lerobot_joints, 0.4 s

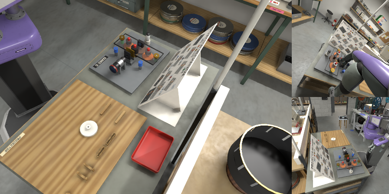R joints -91 104 108 -37 -96 74, 151 606 238, 0 -1 -100, 99 17 0, 81, tips 15 -1 122, 24 95 122, 6 96 123, -9 32 78, -19 32 71. Torso joints 662. Base. Camera 1033 111 842, -42 37 -83, 59 80 6
{"j1.pos": -90.6, "j2.pos": 103.6, "j3.pos": 108.0, "j4.pos": -36.7, "j5.pos": -95.7, "j6.pos": 74.4, "grip.pos": 87, "thumb_x.pos": 15.1, "thumb_y.pos": -0.7, "thumb_z.pos": 122.1, "index_x.pos": 23.9, "index_y.pos": 95.2, "index_z.pos": 121.5, "middle_x.pos": 6.1, "middle_y.pos": 95.7, "middle_z.pos": 122.9, "ring_x.pos": -8.8, "ring_y.pos": 31.7, "ring_z.pos": 78.1, "little_x.pos": -18.7, "little_y.pos": 32.4, "little_z.pos": 70.6, "t1.pos": 661.6, "forward.pos": 0.0, "left.pos": 0.0, "turn_left.pos": 0.0}

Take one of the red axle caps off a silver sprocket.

{"j1.pos": -82.7, "j2.pos": 104.4, "j3.pos": 74.6, "j4.pos": -29.8, "j5.pos": -81.5, "j6.pos": 52.3, "grip.pos": 56, "thumb_x.pos": 15.2, "thumb_y.pos": 14.1, "thumb_z.pos": 122.1, "index_x.pos": 23.8, "index_y.pos": 80.7, "index_z.pos": 122.7, "middle_x.pos": 6.1, "middle_y.pos": 77.6, "middle_z.pos": 123.0, "ring_x.pos": -9.0, "ring_y.pos": 31.5, "ring_z.pos": 78.3, "little_x.pos": -18.1, "little_y.pos": 32.6, "little_z.pos": 70.5, "t1.pos": 661.6, "forward.pos": 0.0, "left.pos": 0.0, "turn_left.pos": 0.0}
